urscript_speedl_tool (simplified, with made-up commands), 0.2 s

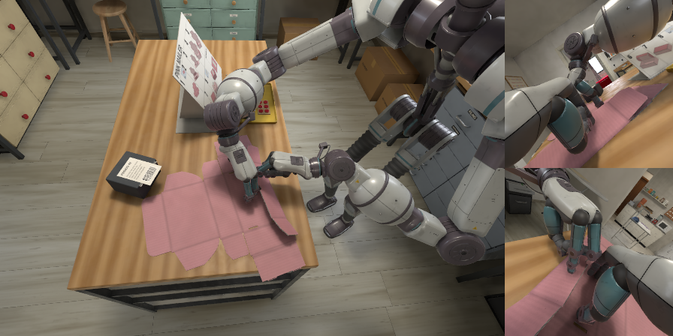R 15 732 433, 0 100 0, 45 0 -89, 78, tips 21 9 153, 29 107 154, 5 108 154. L 75 705 452, -60 80 0, 80 60 -1, 0, tips 30 -54 100, 26 -56 152, 8 -54 93. Base. Camera 1574, 5 83 56, 100 -6 0

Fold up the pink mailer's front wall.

right: speedl(in_tool([0.000, 0.000, 0.000, 0.00, 0.00, 0.00]), a=5)
right: rq_move(82)
right: set_thumb([0.000, 0.000, 0.000])
right: set_index([0.000, 0.000, 0.000])
right: set_middle([0.000, 0.000, 0.000])
left: speedl(in_tool([-0.008, 0.007, 0.050, -0.21, 0.03, 0.00]), a=5)
left: rq_move(255)
left: set_thumb([0.000, 0.000, 0.000])
left: set_index([0.001, 0.007, -0.003])
left: set_middle([0.000, 0.000, 0.000])
set_base([0.000, 0.000, 0.00])
